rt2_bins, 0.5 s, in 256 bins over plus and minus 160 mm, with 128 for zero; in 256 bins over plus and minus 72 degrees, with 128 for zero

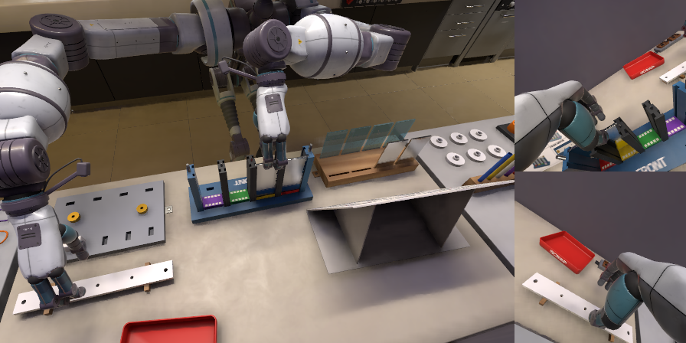R 821 -722 101, 3 0 -100, 98 -18 3, 59, tips 22 19 153, 30 98 155, 5 98 154. L 750 -248 190, 5 0 -100, -98 17 -4, 22, tips 21 -36 153, 30 -79 155, 6 -79 155. Camera 1136 -459 669, -57 27 -78, 40 91 2

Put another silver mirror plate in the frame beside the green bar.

0 128 128 128 128 128 128 128 128 128 128 128 128 128 128 128 128 136 170 159 127 128 128 207 128 128 128 128 128 128 128 128 128
